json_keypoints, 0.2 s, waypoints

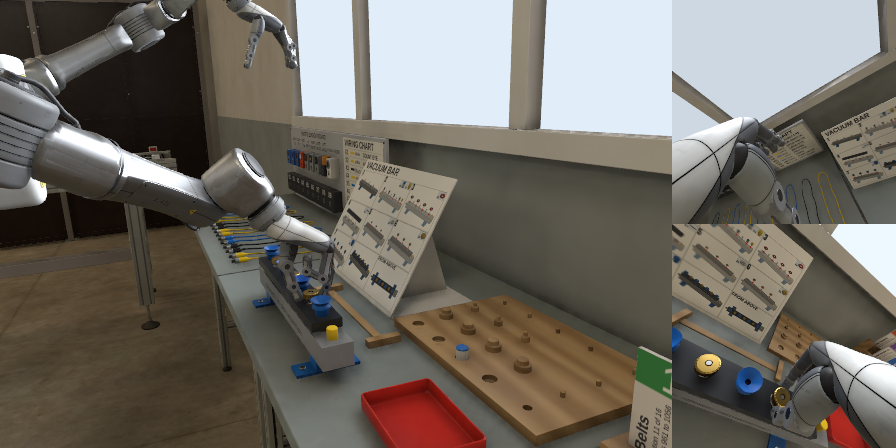R 474 -526 93, -2 0 -100, 93 -37 -2, 12, tips 15 32 134, 16 71 136, 7 48 68, -11 46 60. L 674 -30 506, 0 0 -100, -100 0 0, 104, tips 9 10 133, 25 -112 135, 6 -113 135, -11 -113 131. Camera 85 -1242 415, 51 82 -24, 84 -54 -5
{"right": {"points": [475.8, -525.9, 213.2, 459.1, -520.3, 93.5, 488.4, -532.1, 93.0], "thumb": [15.4, 31.5, 134.0], "index": [16.1, 70.6, 135.5], "middle": [7.3, 48.1, 68.0], "ring": [-11.1, 46.4, 60.3]}, "left": {"points": [673.9, -29.9, 625.8, 611.8, -29.7, 505.9, 735.5, -29.7, 505.7], "thumb": [8.8, 9.9, 133.1], "index": [24.9, -112.5, 134.8], "middle": [6.5, -112.6, 135.3], "ring": [-11.4, -113.2, 131.3]}}

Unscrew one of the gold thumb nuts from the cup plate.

{"right": {"points": [475.5, -526.3, 213.3, 464.6, -524.1, 93.4, 484.2, -528.3, 93.2], "thumb": [15.4, 39.3, 131.9], "index": [17.4, 61.7, 133.5], "ring": [-11.1, 46.4, 60.2]}, "left": {"points": [673.8, -29.9, 625.8, 611.7, -29.6, 506.0, 735.4, -29.6, 505.7]}}
